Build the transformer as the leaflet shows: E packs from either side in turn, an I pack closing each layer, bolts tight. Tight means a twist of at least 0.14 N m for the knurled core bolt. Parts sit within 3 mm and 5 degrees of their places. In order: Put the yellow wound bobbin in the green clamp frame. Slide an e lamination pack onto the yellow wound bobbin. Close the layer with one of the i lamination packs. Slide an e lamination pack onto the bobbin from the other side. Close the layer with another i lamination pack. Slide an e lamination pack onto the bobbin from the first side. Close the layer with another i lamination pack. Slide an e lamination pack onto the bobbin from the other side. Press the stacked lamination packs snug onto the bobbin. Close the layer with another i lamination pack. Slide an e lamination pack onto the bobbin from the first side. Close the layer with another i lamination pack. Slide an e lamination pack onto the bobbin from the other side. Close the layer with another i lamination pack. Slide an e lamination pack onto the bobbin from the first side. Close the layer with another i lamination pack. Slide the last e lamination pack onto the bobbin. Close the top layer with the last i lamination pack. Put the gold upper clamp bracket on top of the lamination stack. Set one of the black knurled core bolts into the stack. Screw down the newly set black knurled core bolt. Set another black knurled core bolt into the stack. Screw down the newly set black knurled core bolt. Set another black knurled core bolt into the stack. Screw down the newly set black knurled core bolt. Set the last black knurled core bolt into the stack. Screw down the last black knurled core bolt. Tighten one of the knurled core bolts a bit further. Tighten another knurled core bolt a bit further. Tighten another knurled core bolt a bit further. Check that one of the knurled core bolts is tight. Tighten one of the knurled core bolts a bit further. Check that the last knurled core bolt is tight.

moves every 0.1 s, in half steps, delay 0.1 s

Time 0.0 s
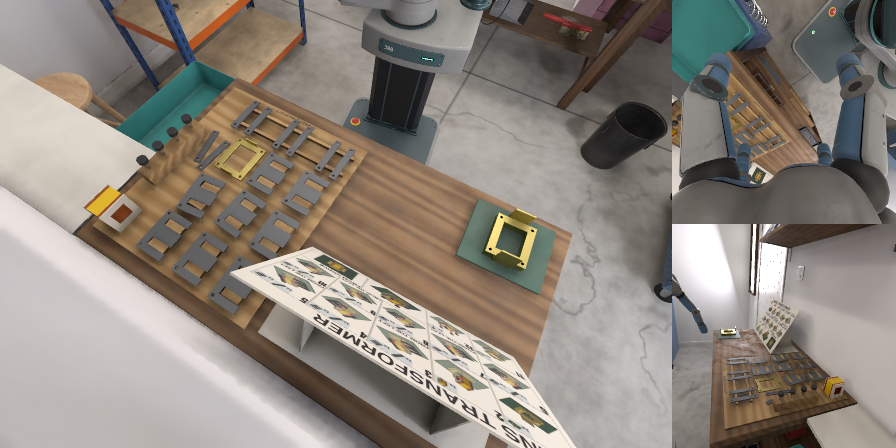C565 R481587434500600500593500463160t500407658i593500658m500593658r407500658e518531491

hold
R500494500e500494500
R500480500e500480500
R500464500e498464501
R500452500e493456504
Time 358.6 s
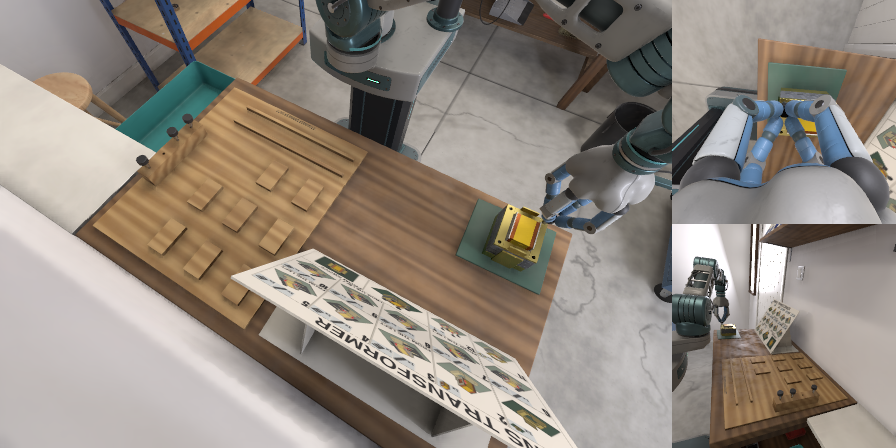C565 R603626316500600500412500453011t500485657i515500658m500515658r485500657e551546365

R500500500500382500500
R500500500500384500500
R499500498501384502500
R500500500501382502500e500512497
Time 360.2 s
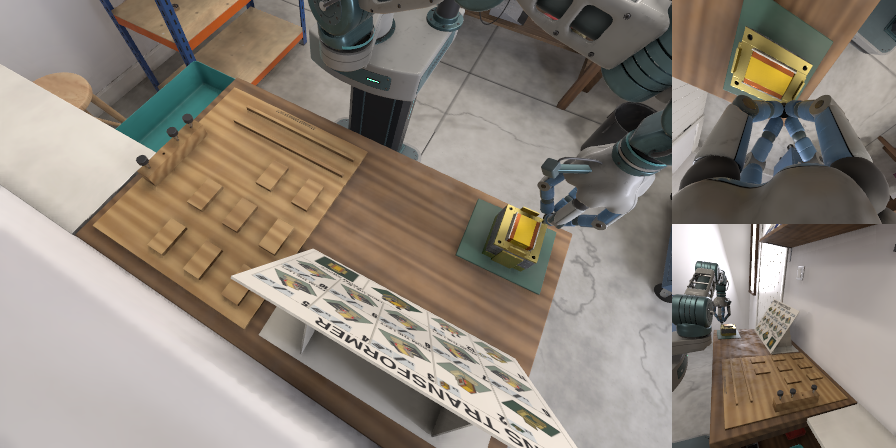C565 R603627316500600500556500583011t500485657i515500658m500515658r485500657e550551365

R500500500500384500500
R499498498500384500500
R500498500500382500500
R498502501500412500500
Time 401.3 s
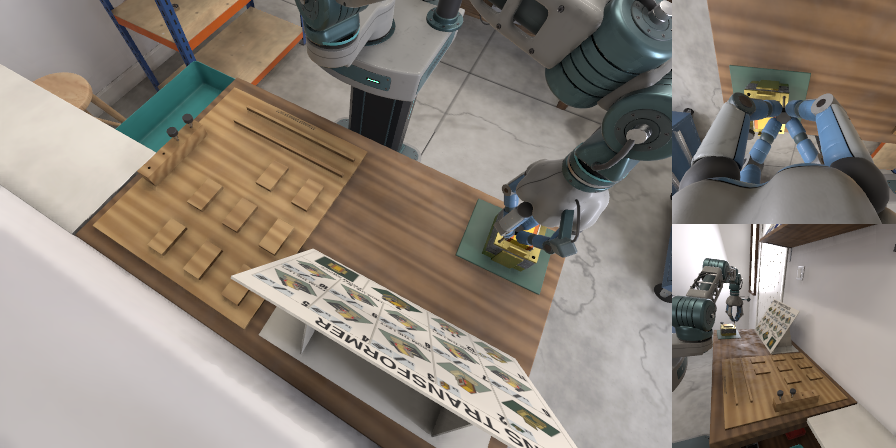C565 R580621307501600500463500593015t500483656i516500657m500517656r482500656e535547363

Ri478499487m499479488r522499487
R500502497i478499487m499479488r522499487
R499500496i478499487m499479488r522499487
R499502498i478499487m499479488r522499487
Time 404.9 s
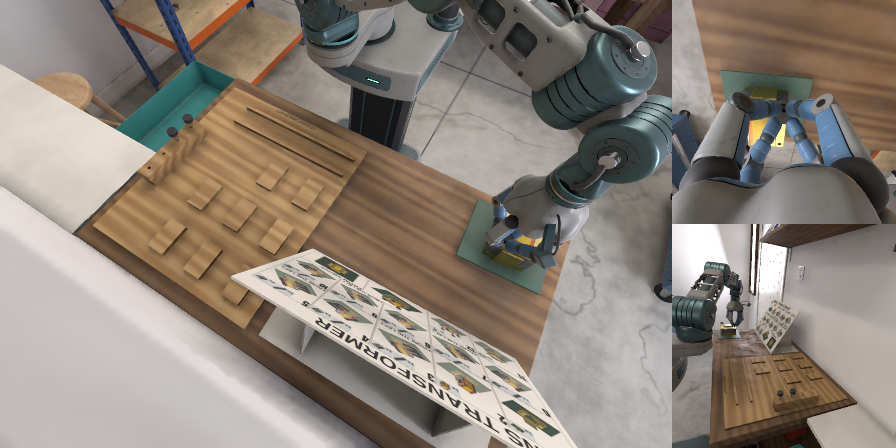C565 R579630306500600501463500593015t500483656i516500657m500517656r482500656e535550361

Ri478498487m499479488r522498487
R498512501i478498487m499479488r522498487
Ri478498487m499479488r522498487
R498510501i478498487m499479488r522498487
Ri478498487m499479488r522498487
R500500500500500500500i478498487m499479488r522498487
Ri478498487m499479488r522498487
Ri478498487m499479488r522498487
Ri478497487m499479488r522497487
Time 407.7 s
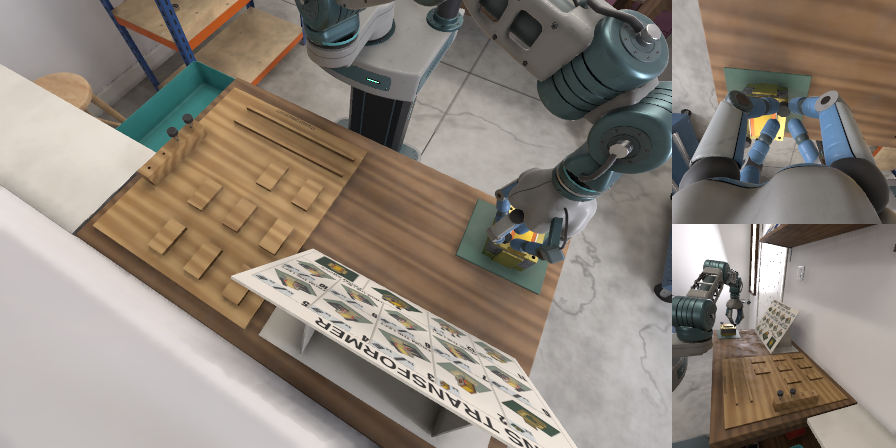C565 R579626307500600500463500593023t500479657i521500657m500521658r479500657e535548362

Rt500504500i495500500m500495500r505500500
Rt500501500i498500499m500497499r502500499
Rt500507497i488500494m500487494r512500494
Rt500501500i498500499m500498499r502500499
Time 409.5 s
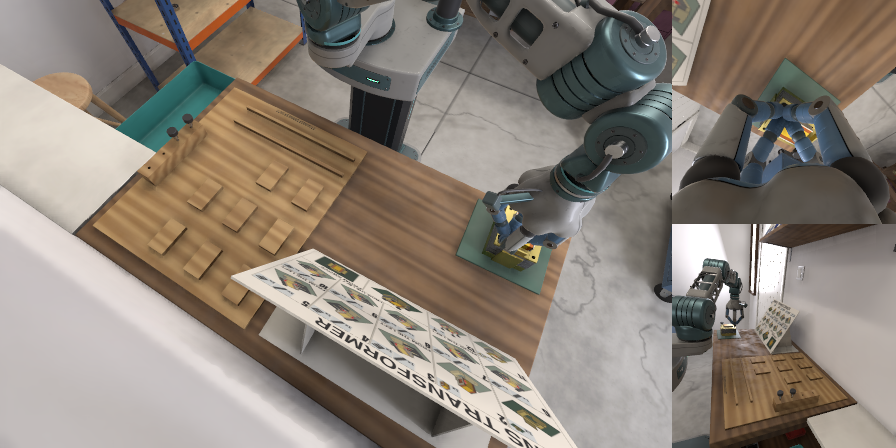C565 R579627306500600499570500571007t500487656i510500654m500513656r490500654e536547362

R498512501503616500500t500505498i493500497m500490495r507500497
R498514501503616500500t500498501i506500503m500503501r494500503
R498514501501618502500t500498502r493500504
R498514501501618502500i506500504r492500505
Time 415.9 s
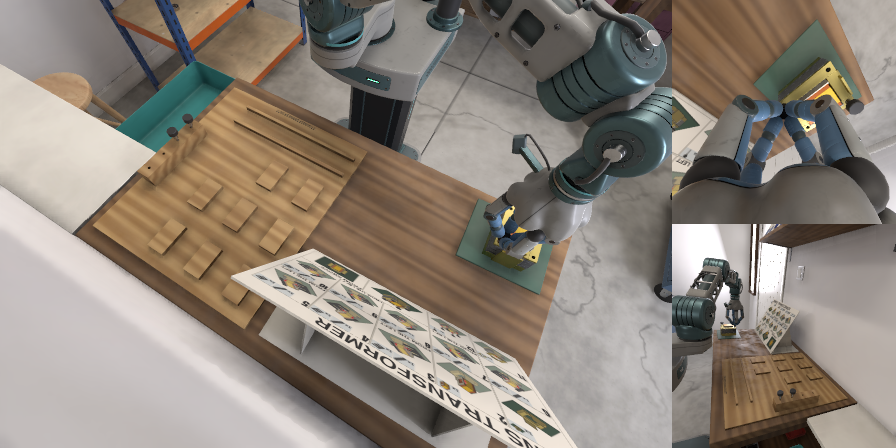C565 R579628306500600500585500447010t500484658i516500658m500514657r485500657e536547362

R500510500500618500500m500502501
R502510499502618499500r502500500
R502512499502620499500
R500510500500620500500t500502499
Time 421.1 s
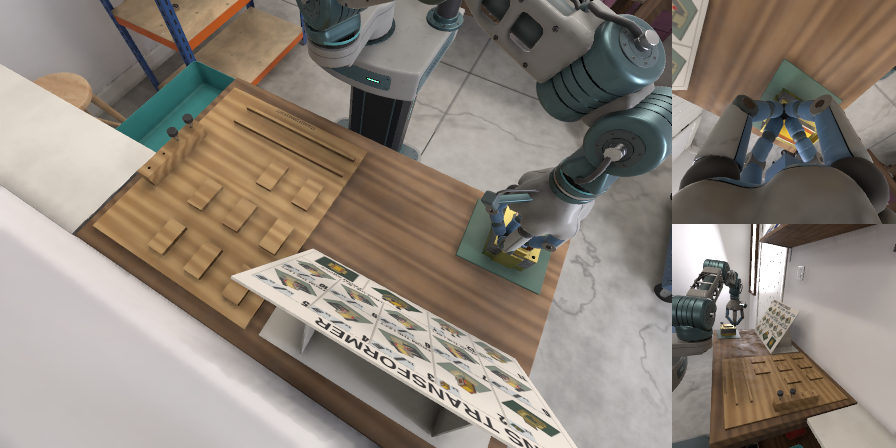C565 R579628306500600499573501569011t500485657i515500657m500515657r485500657e536548362

R500510500500618500500e503506497
R500508500501620502500m500500501
R500508500502620499500
R500510500502618499500
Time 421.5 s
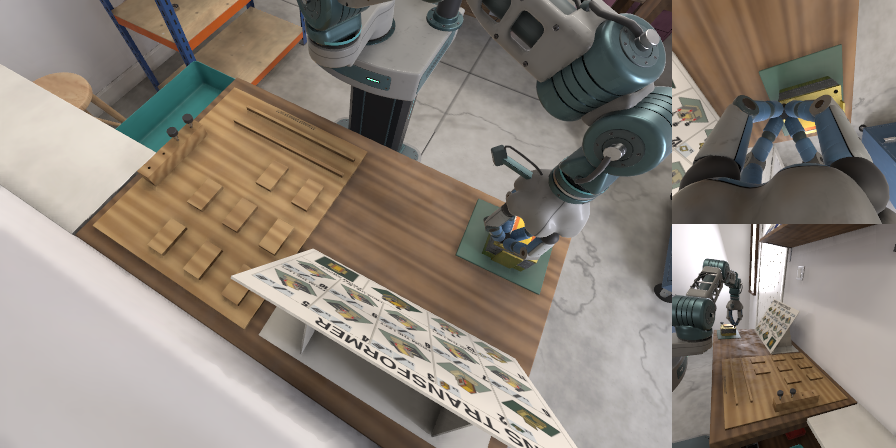C565 R579628306500600499599500488011t500485658i515500658m500515657r485500658e536547362

R500510500500618500500
R500510500501618502500
R500510500502618499500i499500500
R500510500502620499500e499500498
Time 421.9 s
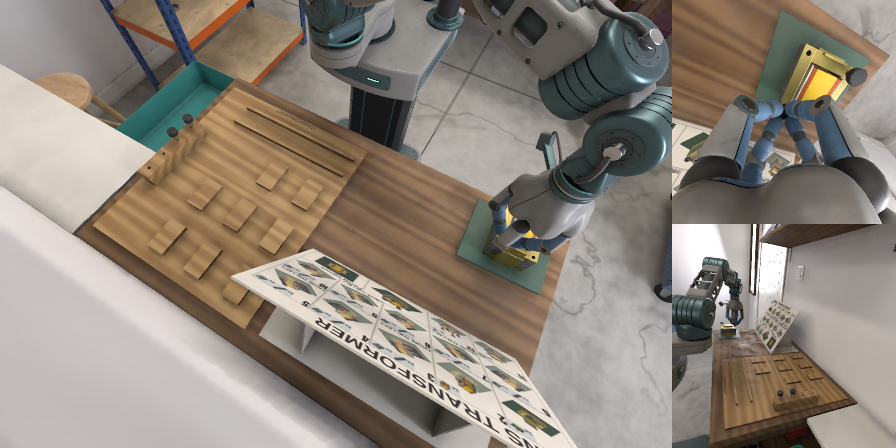C565 R579628306500600499554500416011t500485658i515500658m500515658r485500658e537546362

R501510502500620500500e503502500
R502510499501618502500e504502499
R500510500502618499500r501500500
R500510500500618500500r501500499
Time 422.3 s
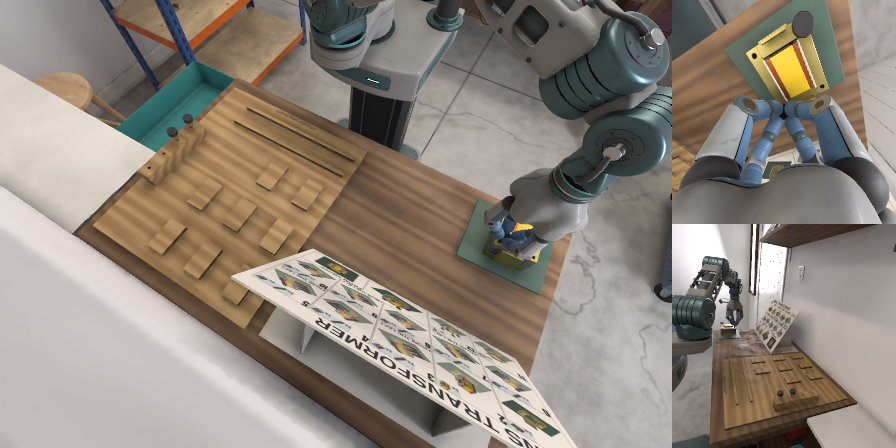C565 R579628306500600500469500405011t500485658i515500658m500515658r484500658e537545362

R500510500500618500500
R502510499500620500500t500500499m500500499r501500499
R500510500502620499500
R500508500502618499500r502500499e499500498
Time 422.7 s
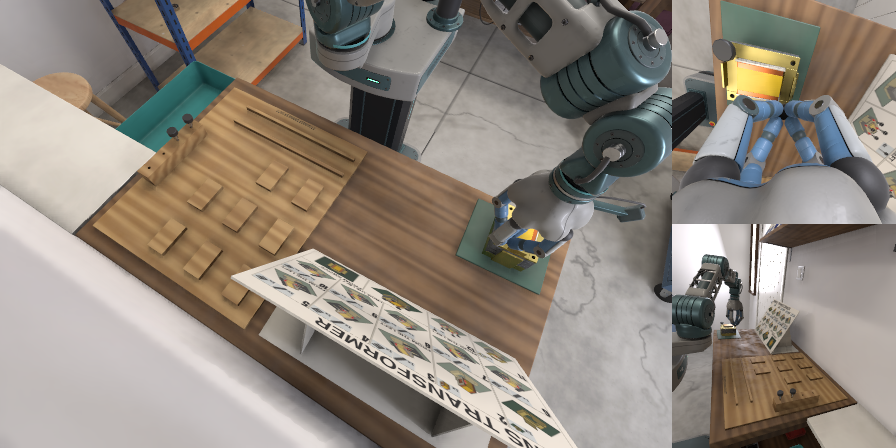C565 R579628306500600500407500463011t500485658i515500658m500515658r484500658e538543362

R500500500500618500500t500501500e503496500
R500492500501610502500
R501492502500570500500m500499500
R500496500500526500500r501500500
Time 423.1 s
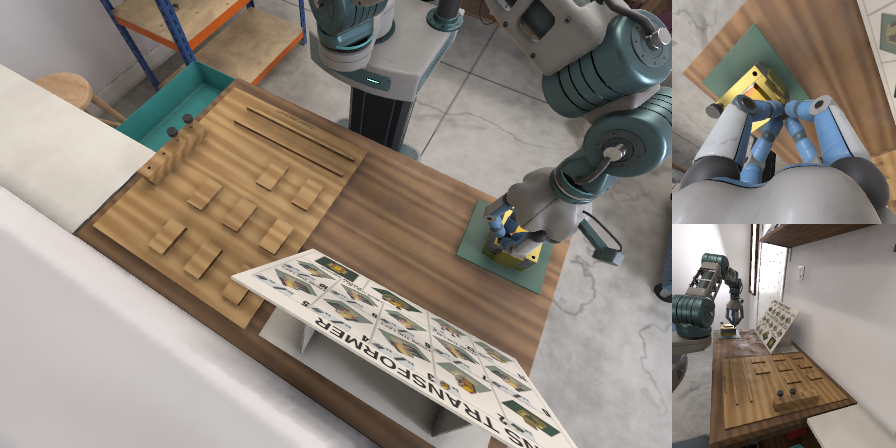C565 R579628306500600500411500546011t500485657i515500658m500515657r485500657e538542362

Rr500500501
R500500500
R501500502500490500500i501500500
R498500501500450500500
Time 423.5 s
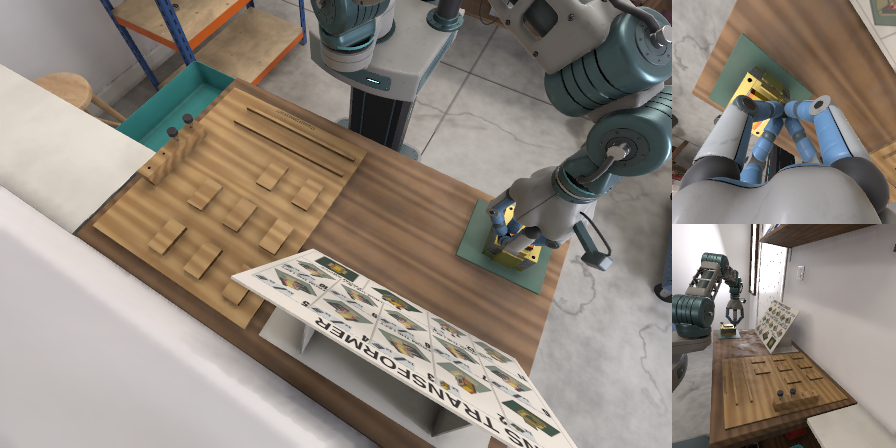C565 R579627306500600500417500556010t500486657i514500658m500515657r486500658e538541362

R500500500500408500500
R500500500500388500500e496512498
R500500500500382500500
R498500501500382500500
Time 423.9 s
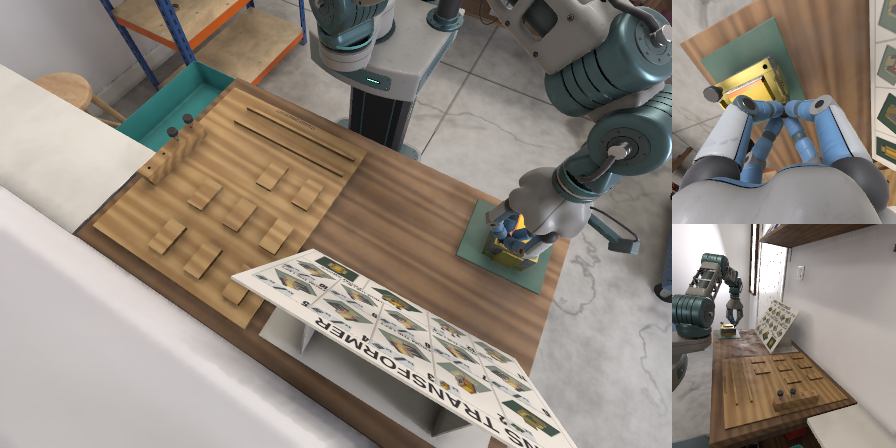C565 R579627306500600500400500502010t500486657i515500658m500515657r485500658e538543362

R501500502500382500500
R501500502500382500500
R499500498500384500500
R499500498500384500500e496510498
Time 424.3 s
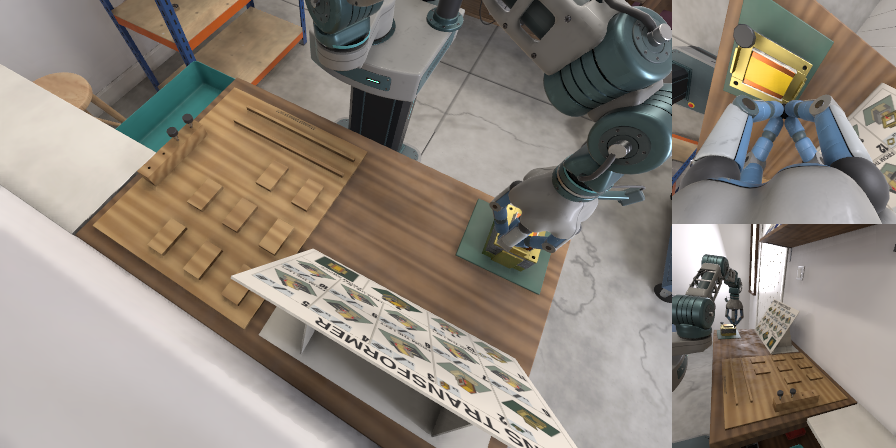C565 R580627306500600500435500424010t500486657i515500658m500515657r485500658e537543362

R500500500500382500500
R498500501500382500500
R500500500500382500500
R503500500501382502500
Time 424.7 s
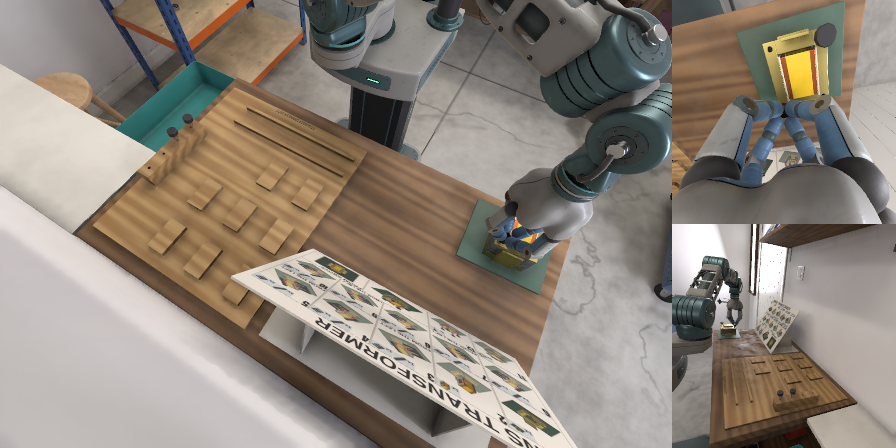C565 R579627306500600500517500401010t500486657i515500658m500515657r485500658e536545362

R501500502501384502500e500510500
R500500500500384500500
R497500500500382500500
R500498500500382500500
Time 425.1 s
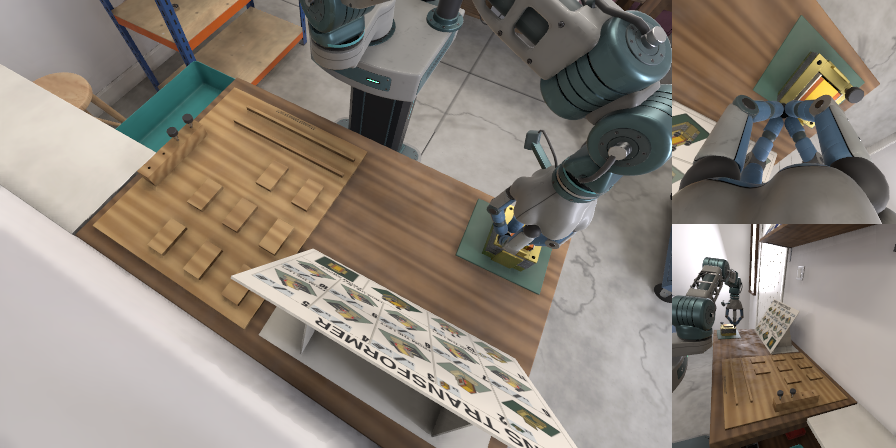C565 R579627306500600500587500450010t500486657i515500658m500515657r485500658e536546362

R501500502500382500500
R500500500500384500500e497510500
R500500500500384500500
R500500500500382500500
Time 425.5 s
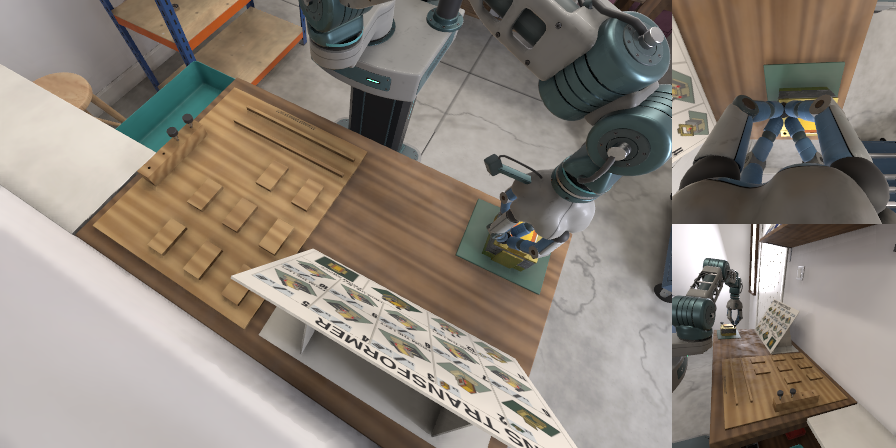C565 R579627306500600500589500545010t500486657i515500658m500515657r485500658e536548362

R500500500500382500500
R500500500500382500500
R498500501499382498500
R500500500499384498500e494510502
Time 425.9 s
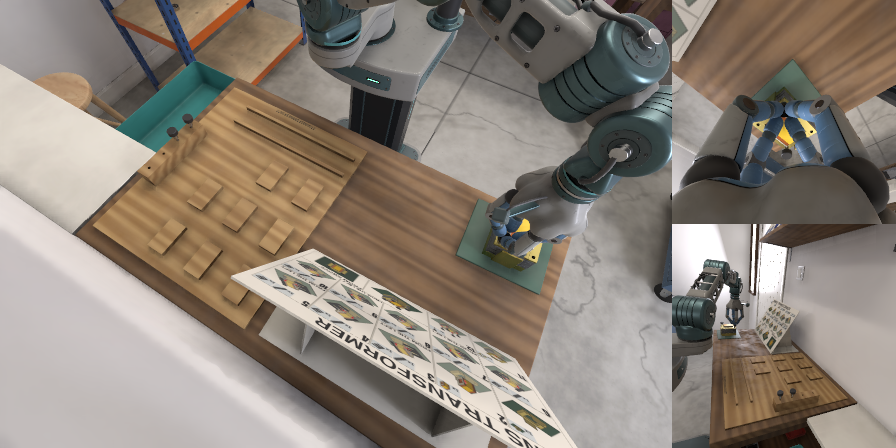C565 R579627306500600501532499595010t500486657i515500658m500515657r485500658e536548362

R498500501500400500500
R498510501500480500500
R500516500498568501500
R499512498498610501500
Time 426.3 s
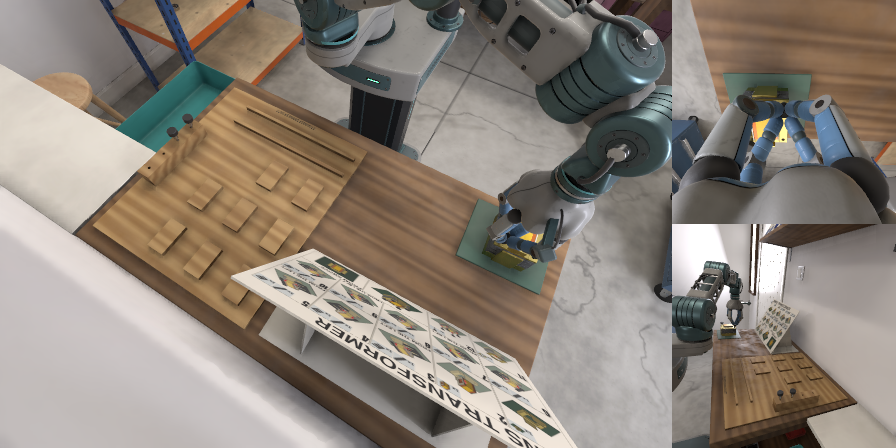C565 R579628306500600500475500597010t500486657i515500658m500515657r485500658e535549362

R498510501500618500500t500499500
R498510501502620499500t500499501r499500500
R498510501502620499500m500501501e499502498
R498510501501620502500t500499501e503508497
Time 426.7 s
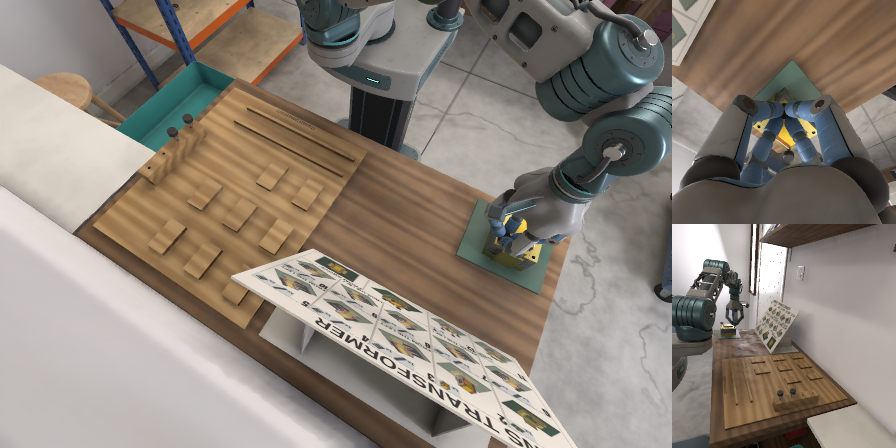C565 R579628306501600499555500583010t500486657i515500657m500515657r485500658e535548362

R498510501501620502500e504500499
R498512501502620499500t500498501i500500501e502496496
R498510501502618499500r500500499e500498497
R500510503503618500500e503500497
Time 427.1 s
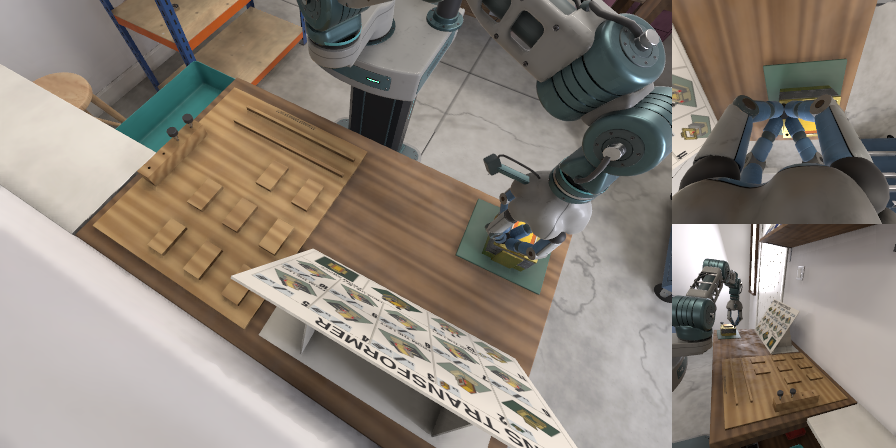C565 R579628306500600499600500510011t500486657i515500657m500515658r485500658e536547362

R501512502503620500500e503498497
R500512500501620502500m500499500r501500500e504498499
R500510500500618500500e505502496
R500510500500618500500
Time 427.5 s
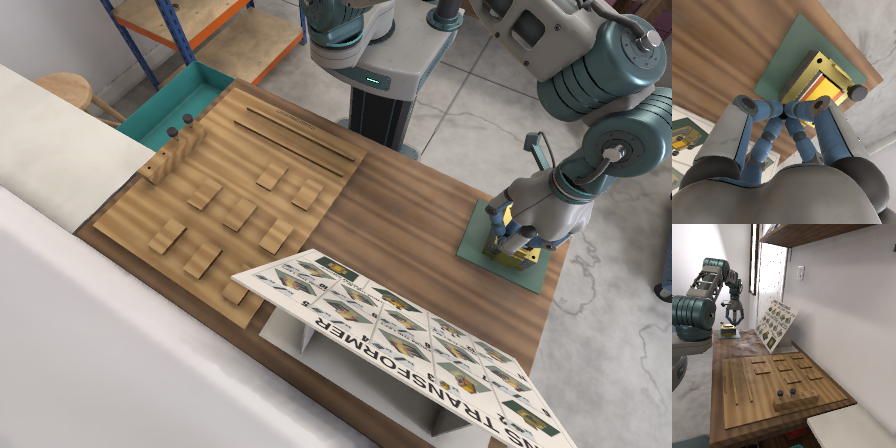C565 R579628306500600500571500430012t500485658i514500657m500516658r484500657e536546362

R500510500502620499500
R501510502502620499500m500499499r502500499
R501510502500620500500r502500500
R501512502500618500500i502500501
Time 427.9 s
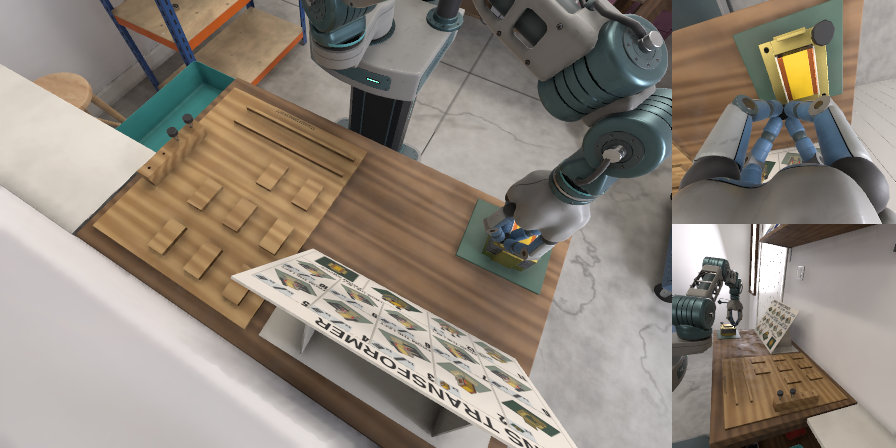C565 R579628306500600500491500400012t500484658i514500657m500516658r484500658e537545362

R501512502500618500500t500501500m500498499r503500500
R501510502502620499500
R501512502503620500500i502500500e502506496
R501512502501618502500t500501499
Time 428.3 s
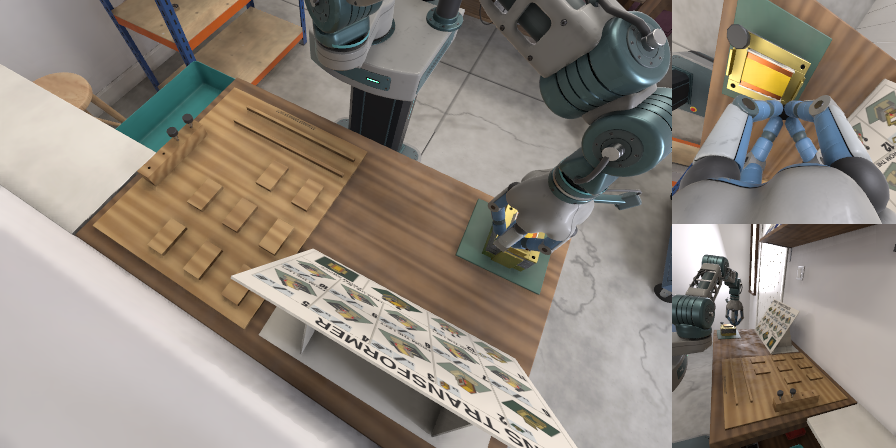C565 R579628306500600499417500444012t500484658i515500658m500516658r485500658e537543362

R501510502500618500500r502500499
R500502500500620500500m500497499r502500499
R500494500500612500500
R500492500500570500500i499500500r502500499
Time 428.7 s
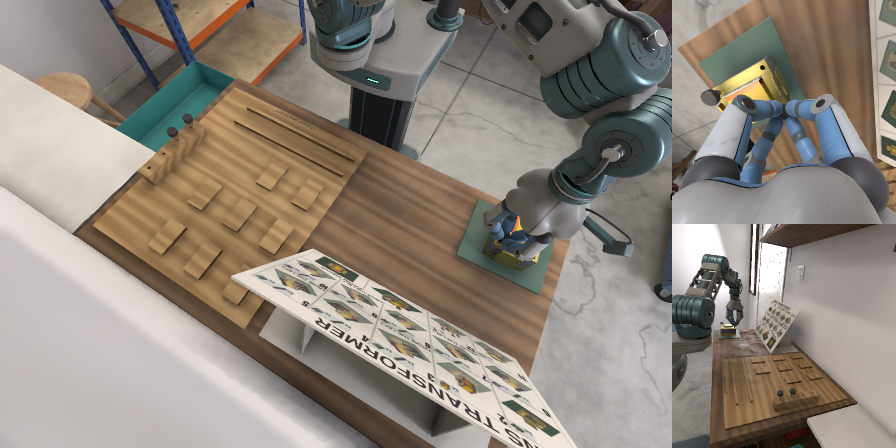C565 R579628306500600500404500527012t500484658i516500657m500516658r485500658e538543362

R500496500500526500500
Rm500501500r499500500
R500500500i499500500
R500498500500490500500
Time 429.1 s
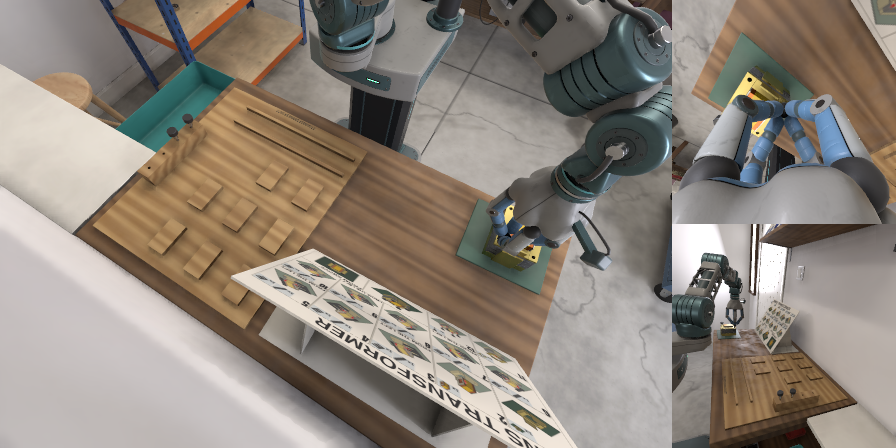C565 R579627306500600500417500556009t500485657i516500657m500513657r487500657e538542362

R500498500500450500500
R500498500500408500500
R500500500500388500500e494512499
R499500498500382500500
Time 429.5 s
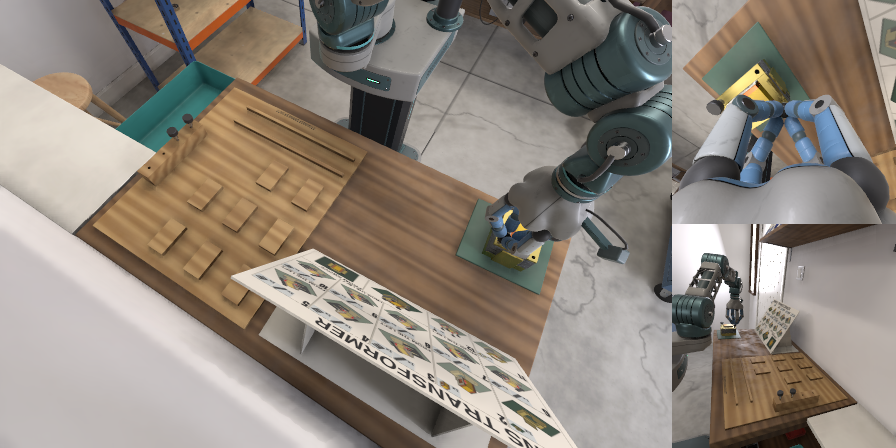C565 R579627306500600500403500524010t500485657i515500657m500515657r485500657e538542362

R497500500500382500500
R501500502500382500500
R500500500500382500500
R499500498502382499500
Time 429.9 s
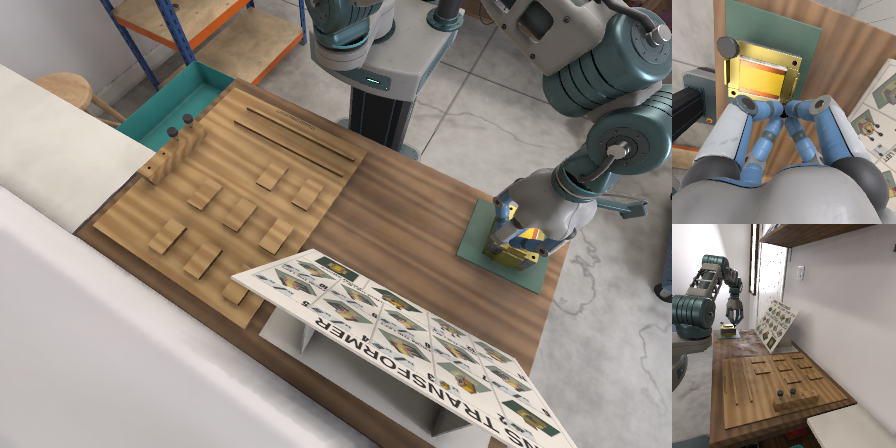C565 R579627306500600500420500440010t500485657i515500657m500515657r485500657e537544362

R500500500502384499500
R500500500500384500500e494510502
R501500502500382500500
R500500500500382500500
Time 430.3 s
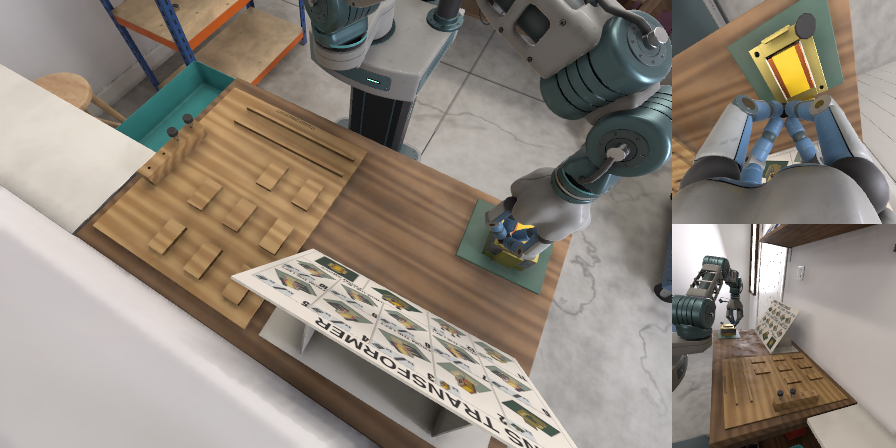C565 R579627306500600500495500400010t500485657i515500657m500515657r485500657e536545362

R500500500500382500500
R500500500500382500500
R498500501500384500500
R500500500500384500500e496512501
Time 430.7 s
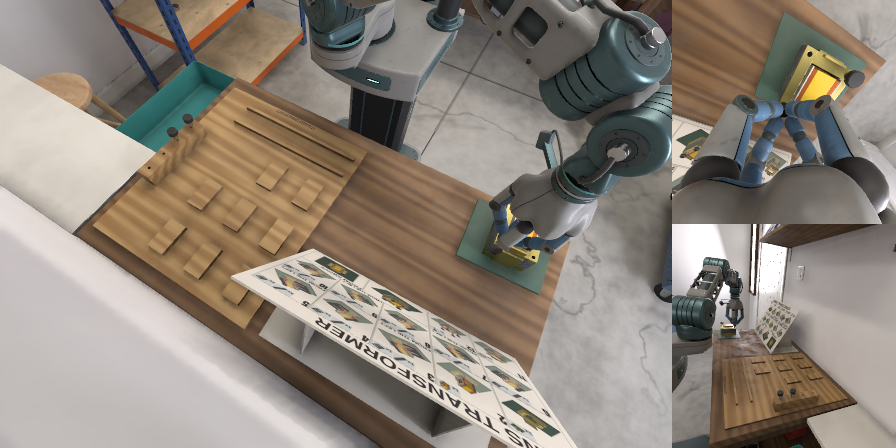C565 R579627306500600500581500441010t500485657i515500657m500515657r485500657e536546362

R500500500500382500500
R500500500500382500500
R500500500500384500500
R501500502499384498500
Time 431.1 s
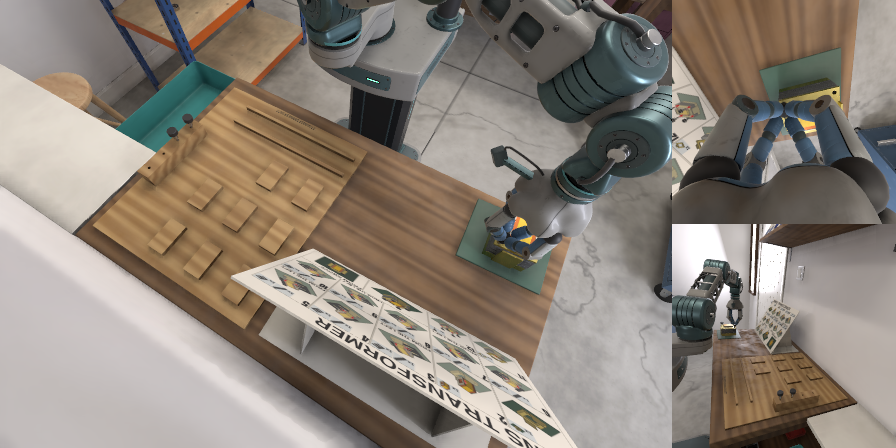C565 R579627306500600501599500514010t500485657i515500657m500515657r485500657e536548361

R498500501499382498500
R498498501498382501500
R500498500498382501500e500508503
R500500500500382500500
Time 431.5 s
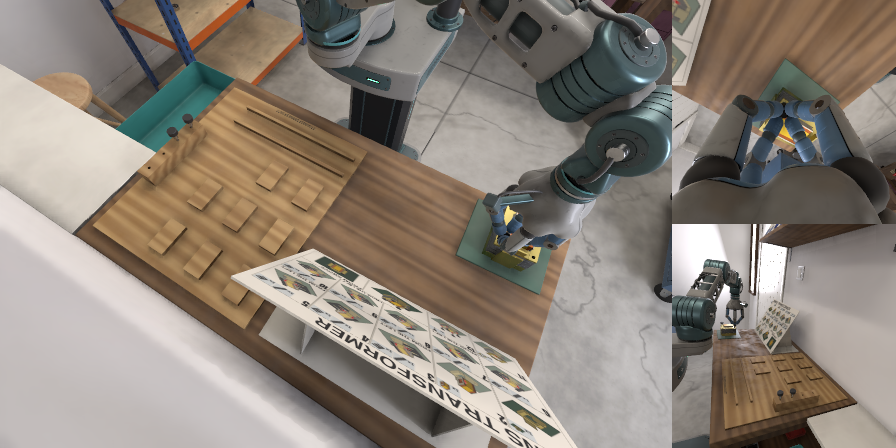C565 R579627306500600500552500585010t500485657i515500657m500515657r485500657e535548362

R499500498500384500500
R500502500500400500500
R501510502500480500500
R500516500500568500500
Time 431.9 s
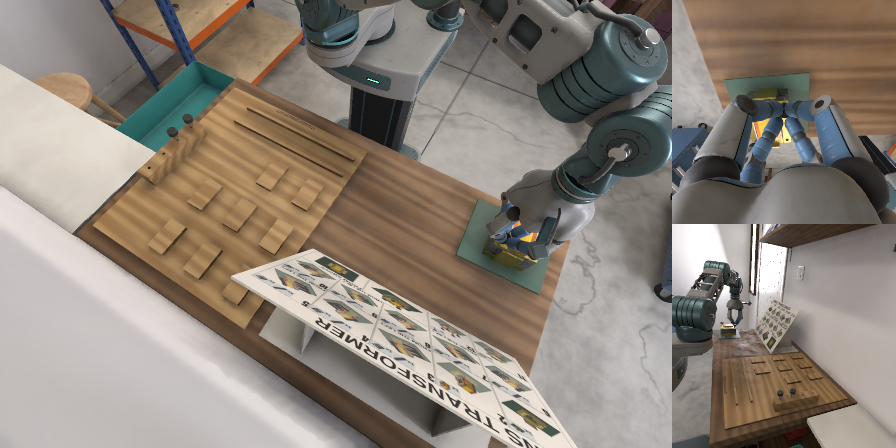C565 R579627306500600500472500596010t500485657i515500657m500515657r485500657e535549362

R500512500500610500500e498502501
R500510500500618500500e498502501
R500508500500620500500t500500501m500500501e500504500
R500508500500620500500
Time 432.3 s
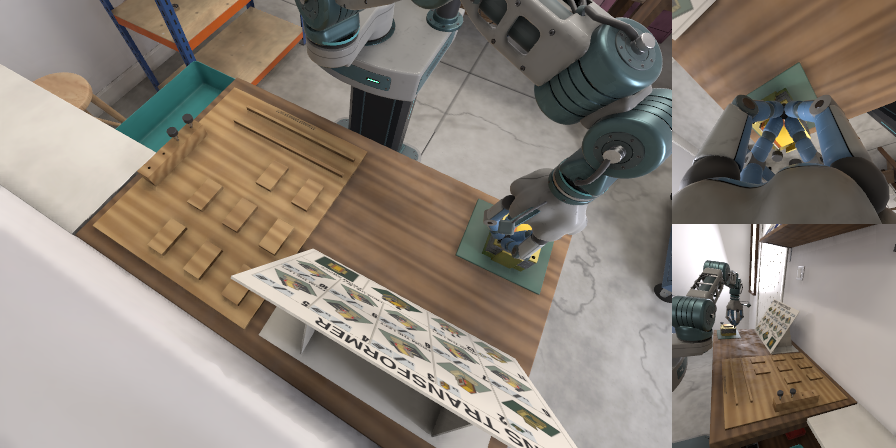C565 R579628306500600500536500593010t500485657i515500657m500515657r485500657e535549362

R500510500500618500500t500499501
R500510500503618500500
R500510500503620500500
R500510500500620500500r499500501
